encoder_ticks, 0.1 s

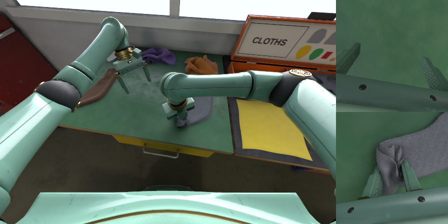R joints 85 17 -93 104 108 -116 104, 434 -53 819, 6 -15 -99, 38 -91 17, 33. L joints 76 13 -45 53 129 -146 -50, 578 138 876, -33 -26 -91, -64 77 1, 109. Torso joints 260. Base. Head 0 57. Camera 169 0 1280, 54 0 -84, 0 -100 0
3017,2244,986,3234,3279,724,3232,33,2912,2197,1538,2646,3512,387,1481,109,260,0,0,2048,2049,2699

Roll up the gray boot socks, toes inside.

3020,2223,977,3230,3284,703,3263,23,2912,2197,1538,2646,3511,388,1480,109,260,0,0,2048,2050,2698
